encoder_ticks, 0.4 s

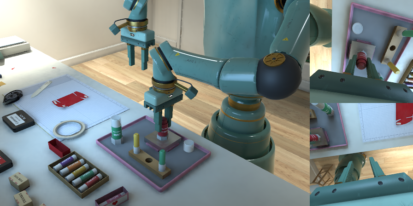R joints 101 29 -102 114 -122 95 -149, 419 -90 912, 1 1 -100, 42 -91 0, 48. L joints 73 36 -87 108 98 -102 -147, 434 140 807, 0 0 -100, 94 33 0, 29. Torso joints 292. Camera 765 790 1297, -37 -79 -50, -91 42 1
3196,2383,892,3346,661,3127,356,48,2878,2462,1062,3274,3159,885,375,29,292

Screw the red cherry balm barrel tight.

3196,2383,892,3346,662,3127,356,48,2877,2461,1062,3272,3159,886,373,45,292
